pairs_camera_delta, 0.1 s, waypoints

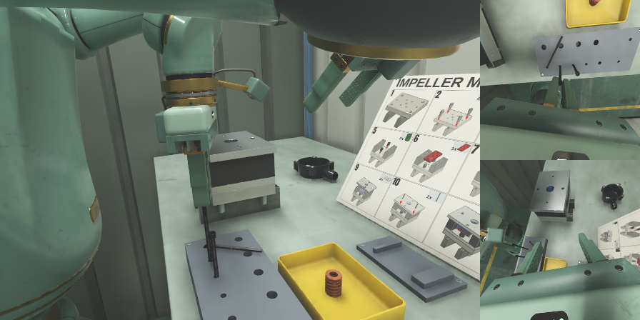R 130 -86 410, -36 55 75, 81 -21 55, 70. L -51 46 393, 7 96 27, -1 28 -96, 9. Base. Camera 287, -7 -96 -27

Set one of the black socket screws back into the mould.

R: position x=-1 y=+0 z=+0 rotation rx=+0.0 ry=+0.0 rz=-0.1 | L: position x=+0 y=-12 z=-3 rotation rx=+0.2 ry=+0.4 rz=+0.0 grip=-9 | base forward=+0 left=+0 turn_left=+0.0
